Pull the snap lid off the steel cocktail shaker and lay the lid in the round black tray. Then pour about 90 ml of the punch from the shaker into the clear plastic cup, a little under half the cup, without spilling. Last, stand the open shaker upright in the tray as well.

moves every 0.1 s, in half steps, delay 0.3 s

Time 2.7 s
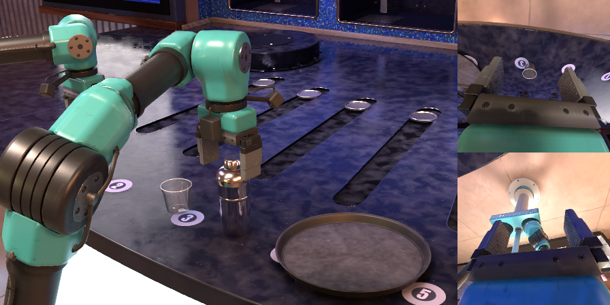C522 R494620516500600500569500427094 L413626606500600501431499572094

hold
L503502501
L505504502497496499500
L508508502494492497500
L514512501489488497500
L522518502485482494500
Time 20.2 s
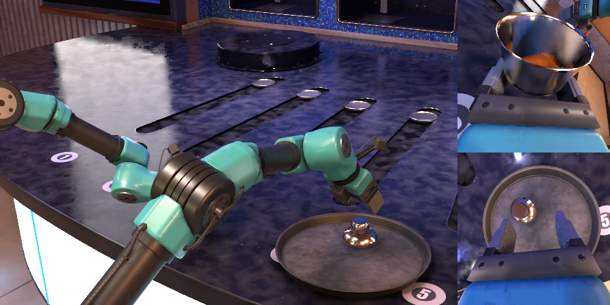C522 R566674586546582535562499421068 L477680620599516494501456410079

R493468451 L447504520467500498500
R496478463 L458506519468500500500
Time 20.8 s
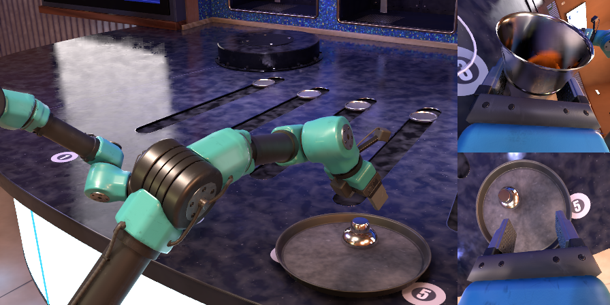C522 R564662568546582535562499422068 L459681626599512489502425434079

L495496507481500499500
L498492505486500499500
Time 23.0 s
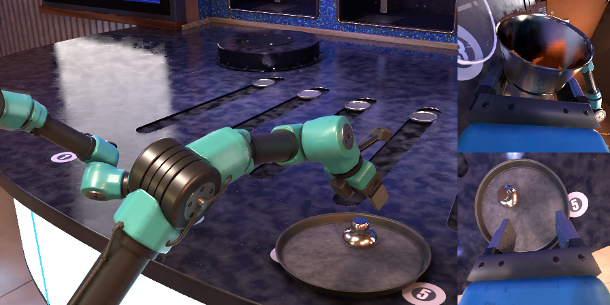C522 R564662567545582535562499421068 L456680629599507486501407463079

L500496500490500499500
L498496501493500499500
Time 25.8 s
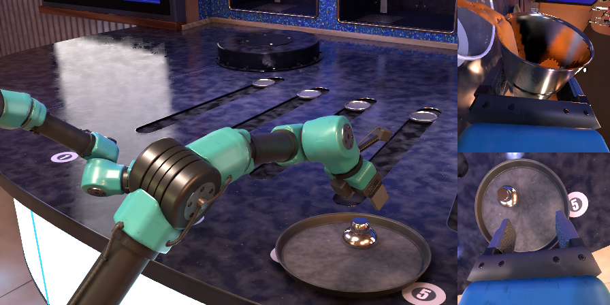C522 R564662567545582535562499421068 L456677631599502485500401488079

L500510496519500501500
L499510494523500501500
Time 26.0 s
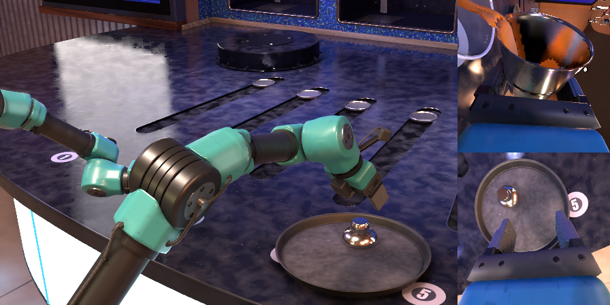C522 R564662567545582535562499421068 L456677631599502485500401486079

L501512493530500500500
L507514492534500499500
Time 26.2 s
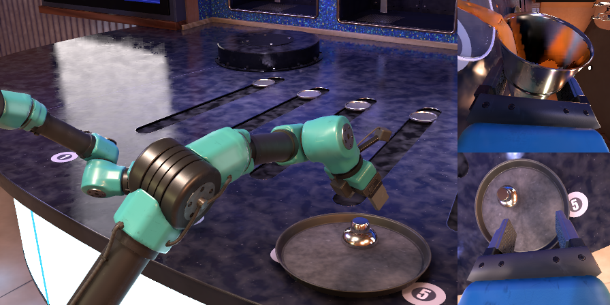C522 R564662567545582535562499421068 L456678630599503485500402480079

L513512486535500501500
L527500474535502501500
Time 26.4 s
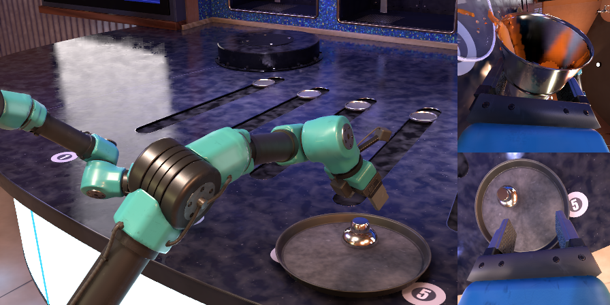C522 R564662567545582535562499421068 L456679630599505485500404471079

L539488463537504500500
L552478453537506500500
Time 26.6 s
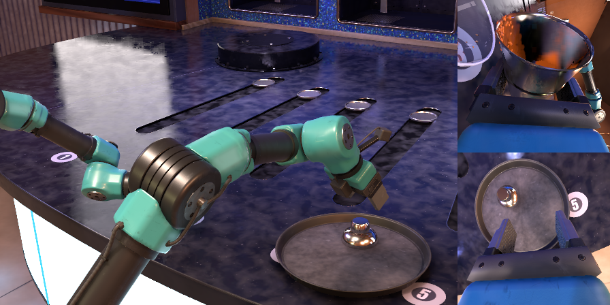C522 R564662567545582535562499421068 L457681629599507486500409458079

L562472447536506499500
L572478444536508499500
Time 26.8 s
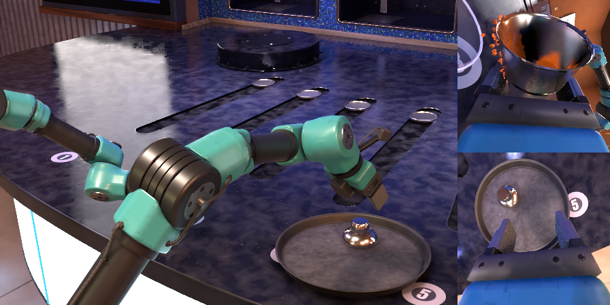C522 R564662567545582535562499421068 L461680626599509486500416446079

L575488442534508499500
L579494445533508498500
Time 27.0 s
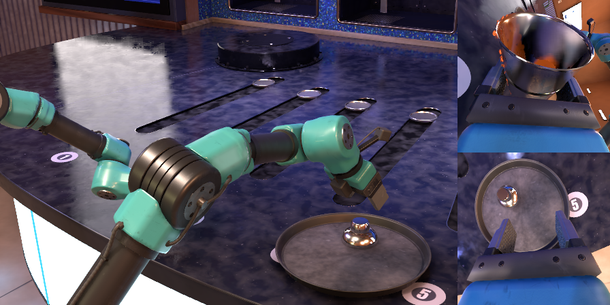C522 R564662567545582535562499421068 L467677620598511485499424434079

L581496448535508497500
L583500452537508496500
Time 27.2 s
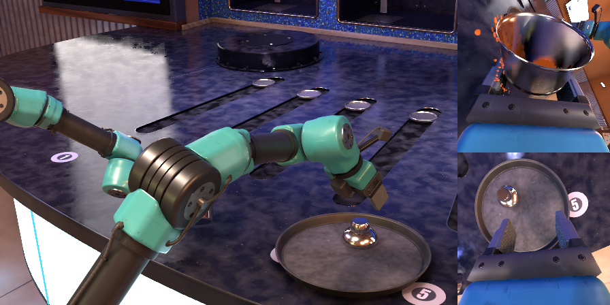C522 R564662567545582535562499421068 L475676614598513484497434425079

L585500455537508496500
L586502457534508495500
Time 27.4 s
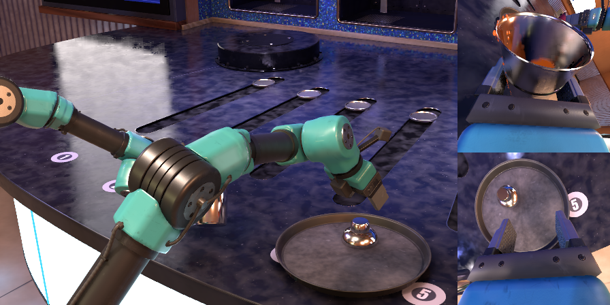C522 R564662567545582535562499421068 L484675608597515483494444417079

L586502457534508495500
L586504462536508494500
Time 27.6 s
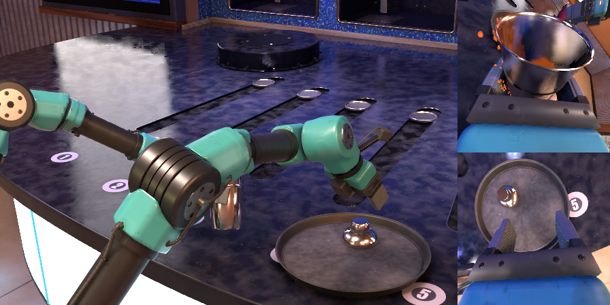C522 R564662567545582535562499421068 L493675603597516482491457410079

L584504465536508494500
L587506463531508494500
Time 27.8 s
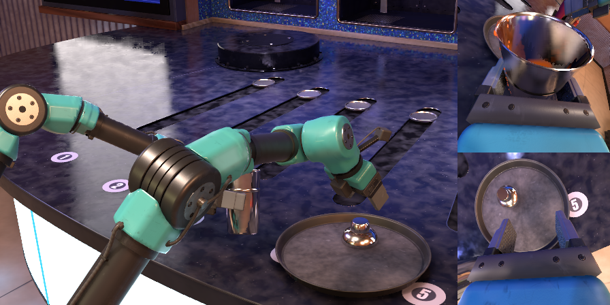C522 R564662567546582535562499421068 L503675598597517481487469406079

L591508459527508494500
L591508454516508496500
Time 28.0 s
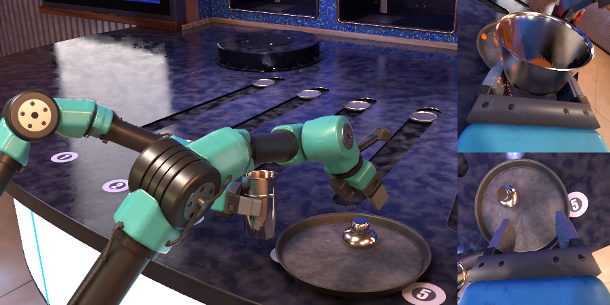C522 R564662567546582535562499421068 L512676594597517480483483403079

L587504450505508497500
L576514456500508500500
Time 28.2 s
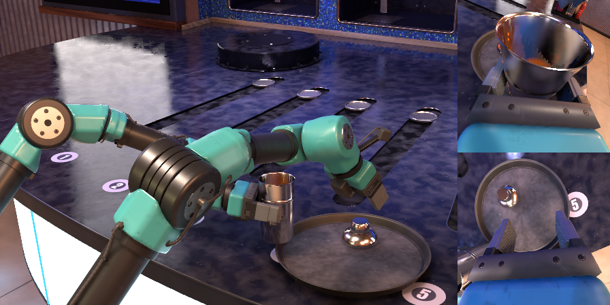C522 R564662567546582535562499421068 L522677590596518479480494402079

L560526469
L537532484500502500500
